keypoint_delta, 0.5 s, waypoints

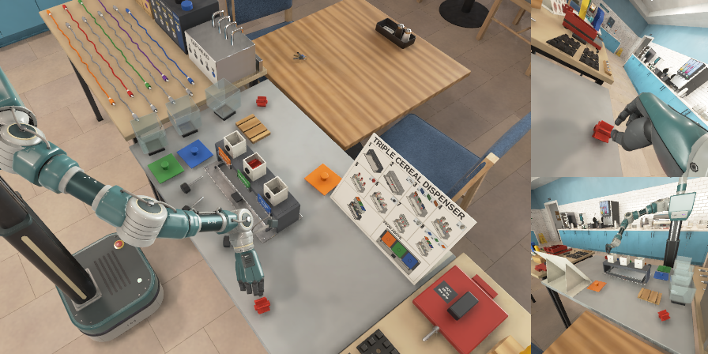R -19 1234 458, 12 94 -32, 24 -34 -91, 2, tips 15 35 124, 16 60 126, 6 44 74, -10 40 66, -22 39 60. Base. Camera 1320, 0 82 58, 100 0 0

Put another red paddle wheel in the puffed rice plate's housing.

R508545487498502503500499495t500500500i499500500m500500499r500500500l500500500 B500500500
